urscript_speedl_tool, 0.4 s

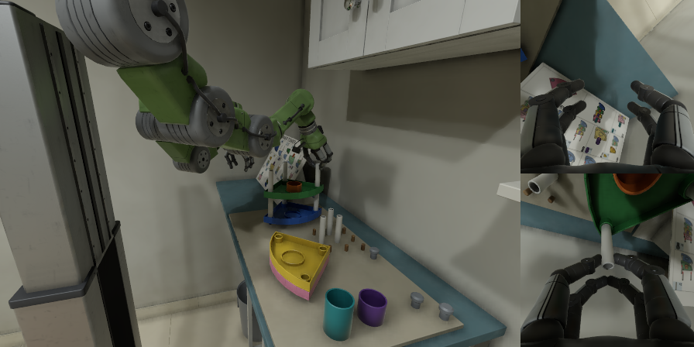R 227 248 926, 41 87 29, -57 -1 82, 10, tips 18 -12 146, 18 14 146, -18 5 143, -18 -5 143. L -91 310 1130, 11 98 17, -84 0 55, 66, tips 18 41 147, 18 -41 147, -18 -41 147, -18 41 147. Base. Camera 478, 0 29 96, 100 0 0

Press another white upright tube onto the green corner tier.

speedl(in_tool([0.010, -0.002, 0.019, 0.00, 0.00, 0.00]), a=5) # right
rq_move(255) # right
set_thumb([0.000, 0.000, 0.000]) # right
set_index([0.000, 0.001, 0.002]) # right
set_middle([0.000, 0.003, 0.003]) # right
set_ring([0.000, -0.002, 0.002]) # right
speedl(in_tool([0.000, 0.000, 0.000, 0.00, 0.00, 0.00]), a=5) # left
rq_move(121) # left
set_thumb([0.000, 0.000, 0.000]) # left
set_index([0.000, 0.000, 0.000]) # left
set_middle([0.000, 0.000, 0.000]) # left
set_ring([0.000, 0.000, 0.000]) # left
set_base([0.000, 0.000, 0.000])
